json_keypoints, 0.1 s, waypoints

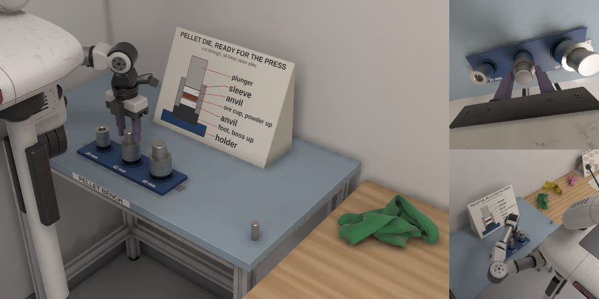R 552 52 101, 1 1 -100, 0 -100 -1, 45. Base. Camera -449 -1058 992, 66 52 -54, 62 -79 0
{"arm": {"points": [551.6, 50.8, 221.1, 552.0, 84.1, 101.4, 552.3, 19.5, 100.9]}, "base": [0.0, 0.0, 0.000]}

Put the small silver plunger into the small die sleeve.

{"arm": {"points": [551.7, 50.8, 227.2, 551.5, 84.1, 107.5, 552.8, 19.5, 107.0]}, "base": [-0.2, -0.3, 0.000]}
